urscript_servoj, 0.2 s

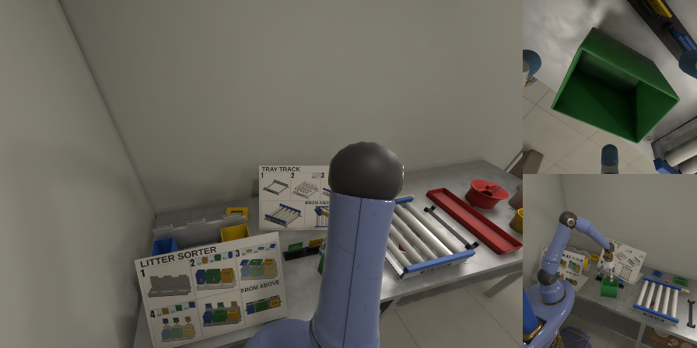R joints 17 26 -21 114 14 42 29, 402 -231 169, 1 1 -100, 25 -97 -1, 123, tips 0 -69 147, 60 35 146, -60 35 147. Torso joints 590. Base. Camera 24 131 828, 77 -18 -61, -23 -97 0
servoj([0.3008, 0.4546, -0.3600, 1.9958, 0.2489, 0.7339, 0.5000])
rq_move(34)
set_thumb([0.000, -0.069, 0.147])
set_index([0.060, 0.035, 0.146])
set_middle([-0.060, 0.035, 0.147])
set_torso([0.590])
set_base([0.000, 0.000, 0.0000])

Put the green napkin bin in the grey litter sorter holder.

servoj([0.3374, 0.4619, -0.3633, 2.0282, 0.2469, 0.6993, 0.4480])
set_thumb([0.000, -0.070, 0.147])
set_base([0.000, 0.000, 0.0001])
